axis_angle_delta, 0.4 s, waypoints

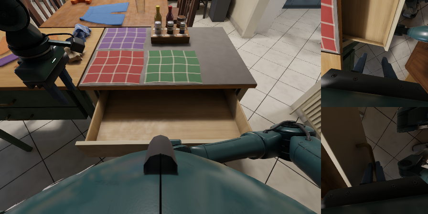R 276 -37 663, 34 0 -94, -94 -2 -34, 10. L 385 260 881, 0 0 -100, -100 0 0, 44. Base. Head 0 52. Camera 105 0 1180, 62 0 -79, 0 -100 0

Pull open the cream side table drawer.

right position: -1.2 0.0 0.0; rotation: 0.60 0.59 -0.54 0.9; gripper: 0.6
left position: 0.0 0.0 0.0; rotation: 0.01 0.06 1.00 0.8
base: 0.0 0.0 0.0
head: 0.1 0.0
